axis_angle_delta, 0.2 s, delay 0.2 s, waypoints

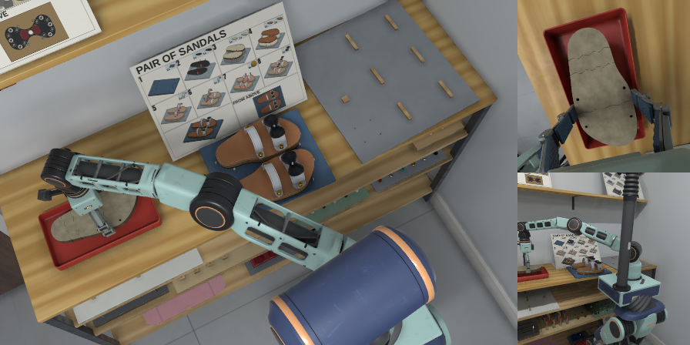R 522 488 63, 0 0 -100, 100 1 0, 109. Base. Camera -124 277 1428, 38 -13 -92, -44 -90 -5

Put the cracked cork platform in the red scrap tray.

position: 0.0 0.0 -0.3; gripper: 10.1
base: 0.0 0.0 0.0
